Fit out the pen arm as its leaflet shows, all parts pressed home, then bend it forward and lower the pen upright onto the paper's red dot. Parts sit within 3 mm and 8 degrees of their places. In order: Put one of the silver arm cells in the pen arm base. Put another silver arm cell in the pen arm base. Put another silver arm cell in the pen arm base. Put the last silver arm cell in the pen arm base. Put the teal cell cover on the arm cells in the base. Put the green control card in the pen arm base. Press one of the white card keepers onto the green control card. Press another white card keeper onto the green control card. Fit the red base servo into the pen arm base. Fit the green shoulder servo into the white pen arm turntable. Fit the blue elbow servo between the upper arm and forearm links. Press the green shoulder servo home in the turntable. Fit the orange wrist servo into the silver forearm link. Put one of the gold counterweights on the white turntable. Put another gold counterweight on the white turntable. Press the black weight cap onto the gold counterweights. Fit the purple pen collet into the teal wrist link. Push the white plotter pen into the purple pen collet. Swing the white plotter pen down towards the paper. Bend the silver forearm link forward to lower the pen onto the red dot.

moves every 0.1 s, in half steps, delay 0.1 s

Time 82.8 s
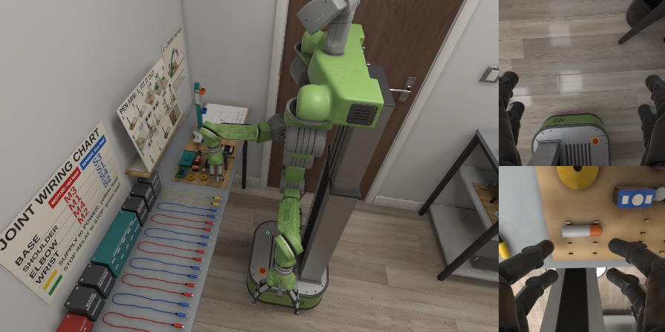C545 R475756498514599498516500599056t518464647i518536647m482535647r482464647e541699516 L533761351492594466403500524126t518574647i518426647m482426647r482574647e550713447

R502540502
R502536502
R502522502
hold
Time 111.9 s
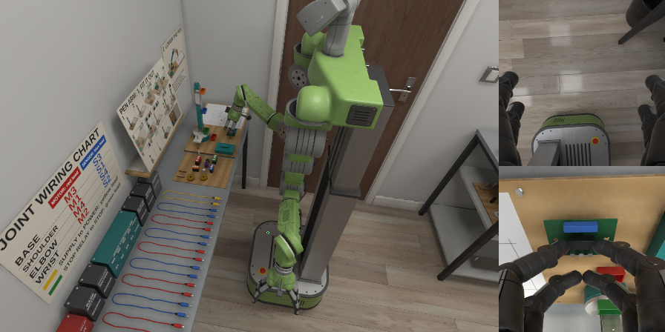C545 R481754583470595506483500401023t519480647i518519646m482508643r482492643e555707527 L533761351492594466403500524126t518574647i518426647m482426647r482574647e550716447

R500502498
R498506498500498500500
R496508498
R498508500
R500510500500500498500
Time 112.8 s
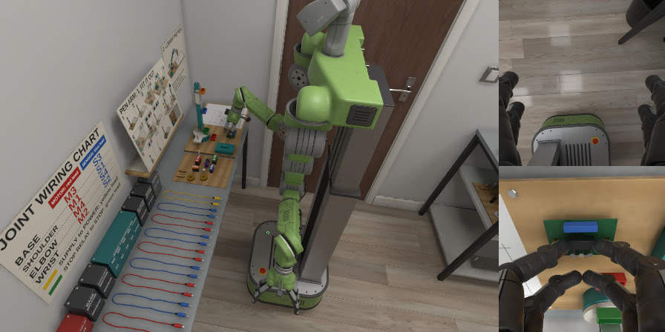C545 R480757583471595505484500401023t519480647i518519646m482508643r482492643e554708528 L533761351492594466403500524126t518574647i518426647m482426647r482574647e550716447

Rt500506498i500491497
Rt500502499i500497499
Rt500499500i500501500m500501500
Rm500502500r500498500
Rt500498500i500502500m500503500r500497500
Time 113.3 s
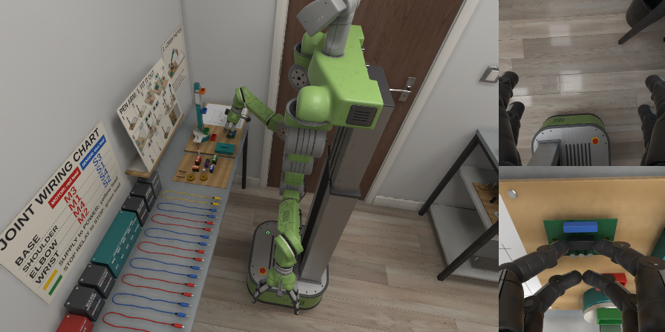C545 R480758583471595505484501401023t518480647i518519646m482508643r482492643e554708528 L533761351492594466403500524126t518574647i518426647m482426647r482574647e550716447

Rt500497500i500503500m500503500r500496500
Rt500495500i500505500m500504500r500496500
Rt500494500i500506500
Rt500494501i500506501
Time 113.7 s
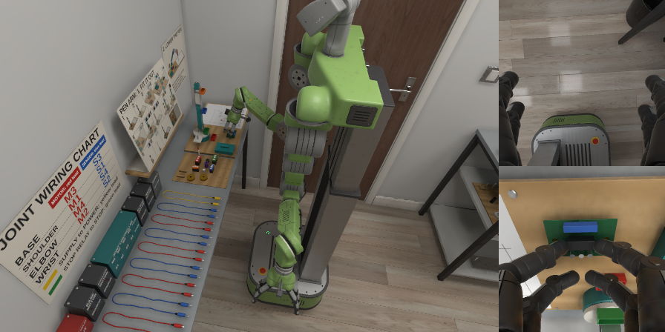C545 R480758583471595505484500401025t518479646i518520646m482511643r482489643e554708528 L533761351492594466403500524126t518574647i518426647m482426647r482574647e550716447

Rt500493501i500507501
R500498500t500493502i500507502
R498488496500498500500i500508502
R497476490500494500500t500498502i500502502m500508504r500493504
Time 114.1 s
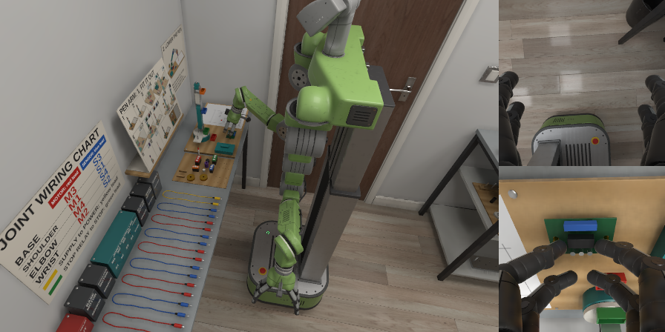C545 R480757583471595505484501401028t518477645i518521645m482513643r482487643e554708528 L533761351492594466403500524126t518574647i518426647m482426647r482574647e550716447

R487474465502480498500t500502499i500497499m500504502r500497502
R476478435503464494500t500511497i500485496m500494499r500506499
R470482415505452492500t500516495i500477492m500482493r500518493
R467482406505446492500t500502501i500500501m500504501r500495501e493482493 Le500502500
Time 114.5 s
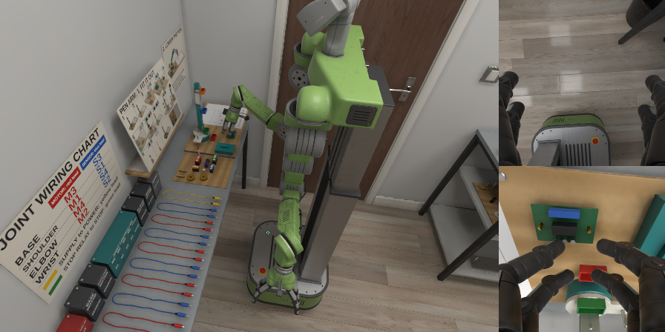C545 R477753575472596502498502400027t518477646i518521646m482516645r482484645e554707527 L533761351492594466403500524126t518574647i518426647m482426647r482574647e550716447

R466484400505444492500i500507503
R466484400505444490500
R470486401503442492500
R472490401501440494500
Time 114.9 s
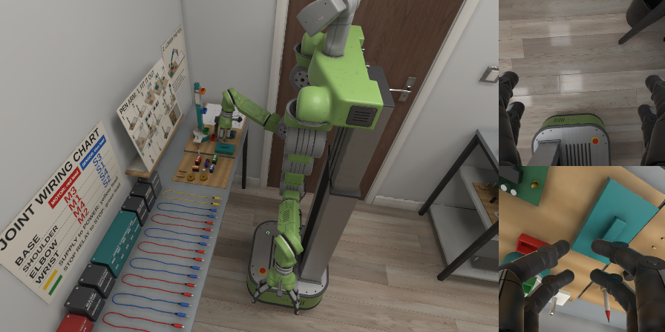C545 R470750555479598497537505407023t518480647i518519646m482518646r482482646e552704526 L533761351492594466403501524126t518574647i518426647m482426647r482574647e550716447

R478496399501438494500
R482500398499436494500
R486504398498432496500
R490508399496432498500
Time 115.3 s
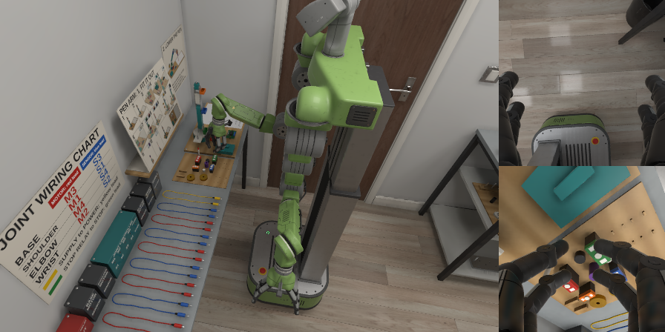C545 R465749534487599491574503432025t518479647i518520646m482520646r482480646e547701524 L533761351492594466403501524126t518574647i518426647m482426647r482574647e550716447

R493510407496438498500
R494508417496444498500
R496506439496458498500
R498506462496472500500
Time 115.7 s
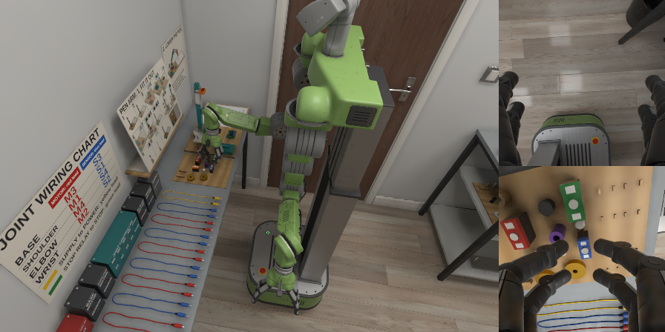C545 R463751516494599485594501467025t518479647i518520646m482520646r482480646e542700521 L533761351492594466403501524126t518574647i518426647m482426647r482574647e550716447

R500504482
R501500494498496500500
hold
hold
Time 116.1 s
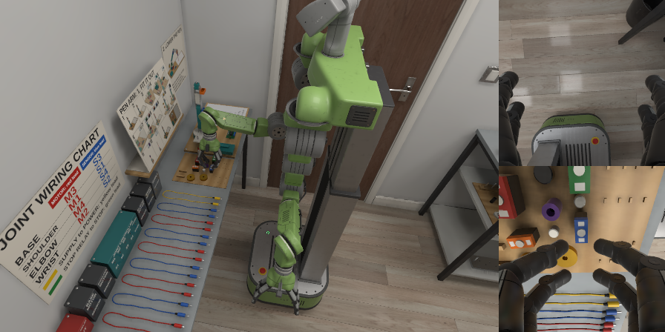C545 R462752509498599483599499485025t518479647i518520646m482520646r482480646e540699521 L533761351492594466403500524126t518574647i518426647m482426647r482574647e550716447

hold
hold
R502498502
hold
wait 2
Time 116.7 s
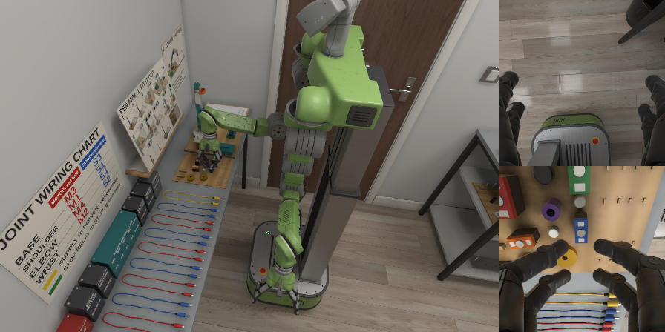C545 R462752509498598483599499485025t518479647i518520646m482520646r482480646e540699521 L533761351492594466403500524126t518574647i518426647m482426647r482574647e550716447

R502510502
R502520502
R504530500
R504534500
R502530500500500502500
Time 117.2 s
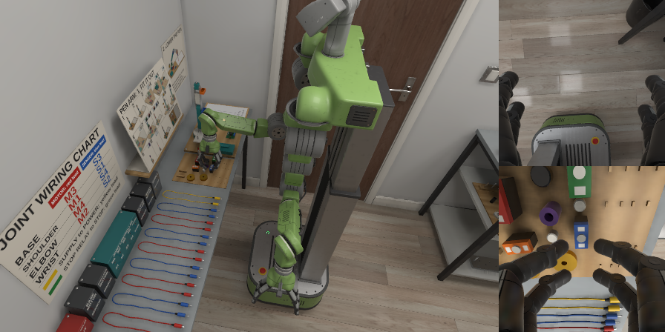C545 R462754509498598483599499485025t518479647i518520646m482520646r482480646e540701521 L533761351492594466403500524126t518574647i518426647m482426647r482574647e550716447

R502524502
R502514500
R502504500
hold
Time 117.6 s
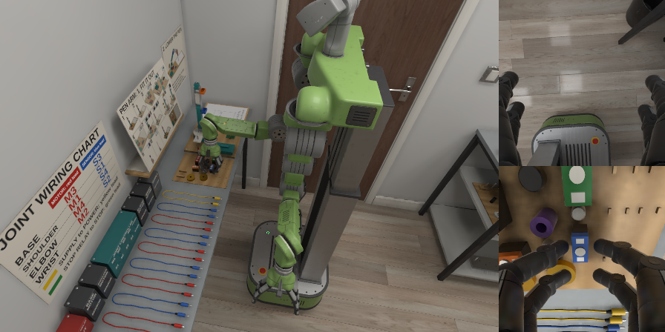C545 R462761509498598483599499485025t518479647i518520646m482520646r482480646e541702521 L533761351492594466403500524126t518574647i518426647m482426647r482574647e550716447

Rt500503500i500498500m500498500r500502500
Rt500506500i500496500m500496500r500504500
Ri500495500
Rt500505500i500495500m500496500r500504500
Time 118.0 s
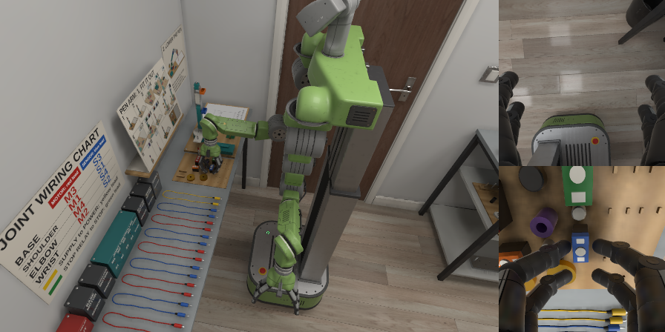C545 R462761509497598483599500485019t518483647i518518646m482518646r482482646e541703521 L533761351492594466403500524126t518574647i518426647m482426647r482574647e550716447

Ri500495500m500496500r500504500
Rt500502499i500498499m500498499r500502499
Rt500506498i500492497m500493498r500507498
Rt500510495i500487494m500489495r500511495
